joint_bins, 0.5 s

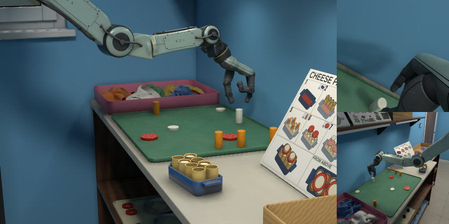R joints 16 42 54 -13 -61 21, 810 -225 97, -1 0 -100, 83 -56 -1, 22, tips 20 27 149, 20 85 150, 8 53 89, -13 48 79. Torso joints 755. Base. Camera -686 -1455 501, 66 71 -23, 73 -68 -2

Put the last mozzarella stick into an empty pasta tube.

128 129 122 127 133 130 49 128 128 128 128 128 128 128 128 128 128 128 128 128 128 128 128
